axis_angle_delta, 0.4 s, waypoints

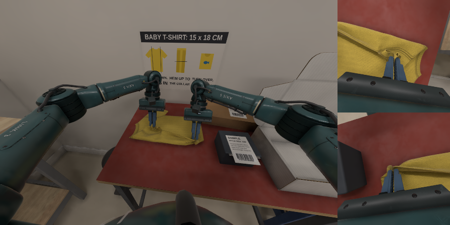R 453 -65 39, -46 0 -89, 0 100 0, 4. L 496 134 51, -32 0 -95, 1 100 0, 5. Base. Head 7 38. Camera 115 10 423, 78 9 -61, 12 -99 0

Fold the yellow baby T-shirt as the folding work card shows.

right position: 0.2 -0.1 -0.7; rotation: -0.04 1.00 0.00 5.7; gripper: 0.6
left position: 0.4 0.0 -1.8; rotation: 0.01 0.79 -0.62 3.8; gripper: 0.7
base: 0.0 0.0 0.0
